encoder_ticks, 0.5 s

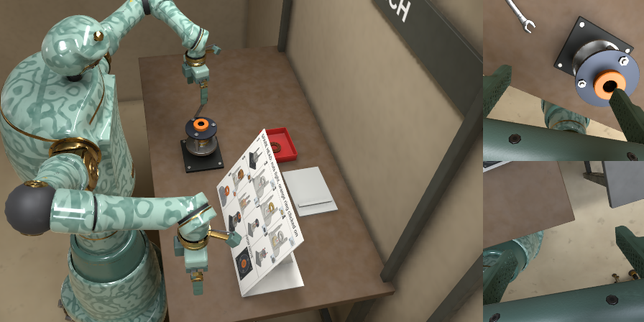R joints 12 129 -17 115 148 -82 33, 330 -465 319, 1 0 -100, 0 -100 0, 110. L joints 104 63 -96 126 131 -109 117, 372 264 241, 0 0 -100, 33 -94 0, 110. Torso joints 391. Base. Camera 322 -1011 1290, 12 66 -74, 99 -12 5
2183,3517,1860,3355,3727,1118,2428,110,3237,2766,960,3483,3534,806,3384,110,391,0,0,2048

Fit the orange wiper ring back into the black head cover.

2182,3517,1860,3355,3726,1118,2427,110,3275,2896,950,3462,3573,749,3415,110,391,0,0,2048
